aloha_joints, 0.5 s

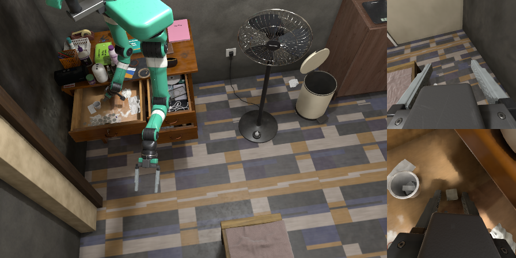R joints -14 -8 55 -48 -54 117, 179 -306 643, 20 -57 -80, -94 -34 1, 42. L joints 42 9 102 -1 -50 1, 386 554 972, 64 60 -48, 69 -73 0, 80. Torso joints 413. Base. Camera 489 1157 2308, -29 -44 -85, -76 64 -7
[0.734, 0.157, 1.788, -0.024, -0.877, 0.024, 1.00, -0.246, -0.148, 0.952, -0.845, -0.940, 2.034, 0.53, 0.413, 0.000, 0.000, 0.000]

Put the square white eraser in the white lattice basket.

[0.735, 0.157, 1.788, -0.024, -0.878, 0.023, 1.00, -0.256, -0.212, 1.075, -0.810, -0.936, 1.998, 0.21, 0.413, 0.000, 0.000, 0.000]
